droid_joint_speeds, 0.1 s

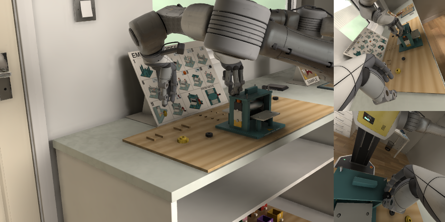R joints 96 24 -69 70 132 -94 -84, 586 72 915, 0 -1 -100, -90 44 -1, 17, tips 16 33 134, 25 66 135, 6 66 134, -11 43 66. L joints 101 97 -94 108 131 -56 -39, 568 402 958, 0 0 -100, -50 87 0, 29, tips 15 -28 134, 25 -74 135, 7 -74 135, -12 -74 131. Torso joints 556. Base. Camera -283 1229 1281, 69 -67 -29, -70 -71 -3

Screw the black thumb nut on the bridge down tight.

[0.03, 0.63, -0.30, 1.03, -0.27, 1.52, 1.91, 0.98, 0.000, 0.021, -0.010, -0.003, -0.011, 0.000, -0.002, 0.000, -0.010, 0.000, 0.000, -0.010, -0.01, 0.00, 0.00, -0.01, 0.01, 0.01, -0.02, 0.72, 0.000, 0.000, 0.000, 0.000, 0.000, 0.000, 0.000, 0.000, 0.000, 0.000, 0.000, 0.000, 0.003, 0.000, 0.000, 0.00]
